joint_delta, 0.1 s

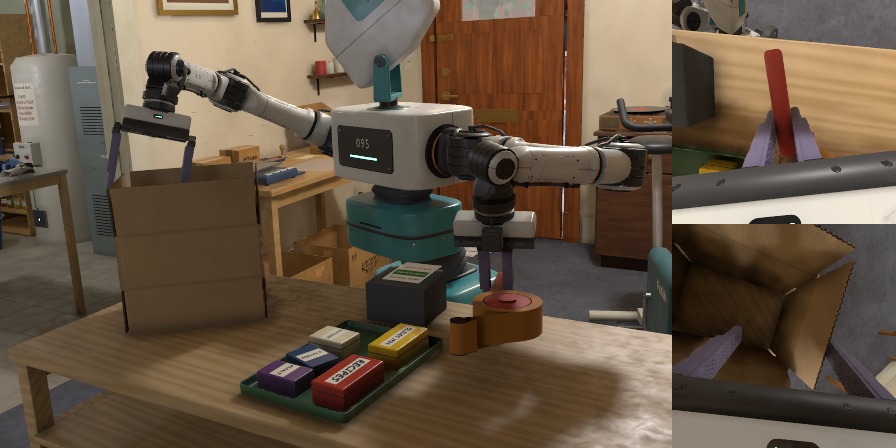R joints 118 13 -100 55 -71 81 -31, 638 -65 244, 34 17 -93, 91 -32 27, 125. L joints 93 106 -84 114 -79 107 -133, 239 491 61, -17 -12 -98, -59 81 0, 22. Torso joints 308. Base. Camera 1144 1340 517, -55 -80 -24, -82 57 -6

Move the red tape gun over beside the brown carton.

R500502500503500499501500 L518432539547527502671478 B500500500
